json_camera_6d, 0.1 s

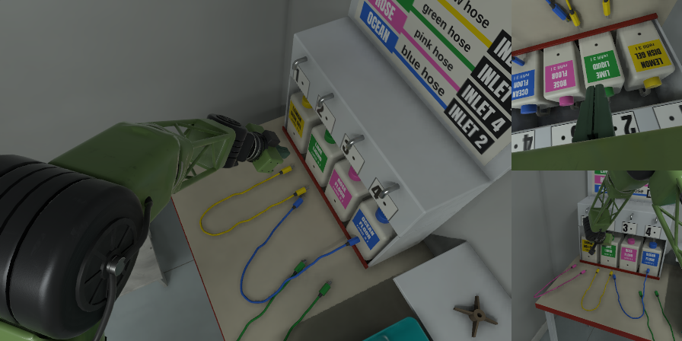R 80 -43 924, 63 7 78, -45 -78 43, 0. Base. Camera 1015, -1 -48 -88
{"arm": {"position": [0.080, -0.043, 0.924], "rotation": [-0.637, 0.619, 0.459, -0.449, -0.782, 0.432], "gripper": 0.000}, "base": [0.000, 0.000, 0.000]}

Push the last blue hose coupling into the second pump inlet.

{"arm": {"position": [0.079, -0.029, 0.932], "rotation": [-0.632, 0.629, 0.453, -0.465, -0.775, 0.428], "gripper": 0.032}, "base": [0.000, 0.000, 0.000]}
